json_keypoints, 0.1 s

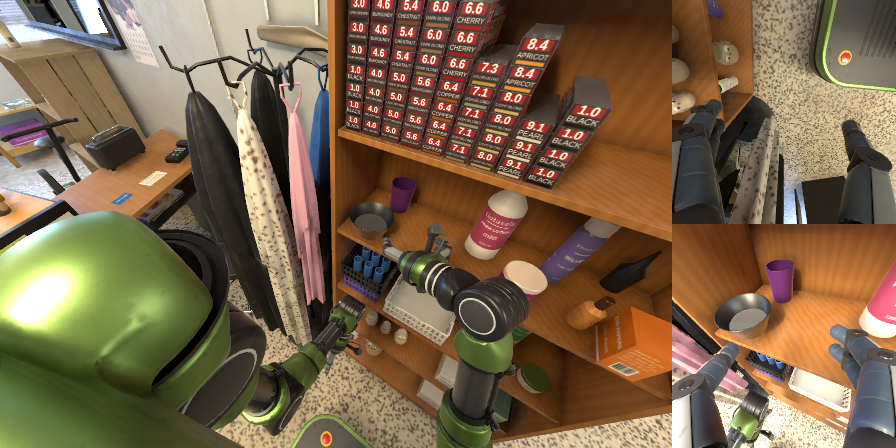R 505 116 1162, 79 40 -47, 45 -89 0, 100, tips 0 -59 145, 12 58 147, -12 58 147. L 364 221 604, 0 0 -100, -100 0 0, 126, tips 0 75 145, 12 -74 147, -12 -74 147. Camera 99 48 1599, 58 41 -71, 58 -82 0
{"right": {"points": [410.0, 67.4, 1217.5, 477.4, 168.9, 1161.6, 531.7, 62.4, 1161.4], "thumb": [0.0, -58.9, 145.3], "index": [11.5, 57.7, 146.9], "middle": [-11.5, 57.8, 146.9]}, "left": {"points": [363.8, 221.5, 723.7, 290.5, 221.4, 603.9, 436.6, 221.4, 603.6], "thumb": [0.0, 75.2, 145.4], "index": [11.5, -74.1, 146.5], "middle": [-11.5, -74.1, 146.5]}}

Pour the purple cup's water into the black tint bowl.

{"right": {"points": [390.7, 53.6, 1217.1, 456.9, 155.9, 1161.0, 512.4, 49.7, 1160.7], "thumb": [0.0, -59.6, 145.1], "index": [11.5, 58.5, 146.7], "middle": [-11.5, 58.6, 146.8]}, "left": {"points": [363.7, 221.4, 723.8, 290.6, 221.4, 603.8, 436.7, 221.4, 603.7]}}
